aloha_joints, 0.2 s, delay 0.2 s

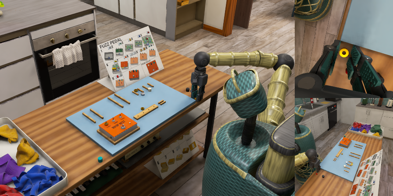R joints 136 65 67 126 -60 -92 -34, 530 -273 23, -4 8 -100, 100 4 -3, 26. Torso joints 280. Base. Camera -419 999 1080, 60 -56 -57, -68 -73 0
[2.366, 1.131, 1.168, 2.191, -1.048, -1.603, -0.593, 0.23, 0.280, 0.000, 0.000, 0.000]

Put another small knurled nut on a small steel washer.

[2.364, 1.133, 1.164, 2.196, -1.055, -1.596, -0.591, 0.23, 0.280, 0.000, 0.000, 0.000]
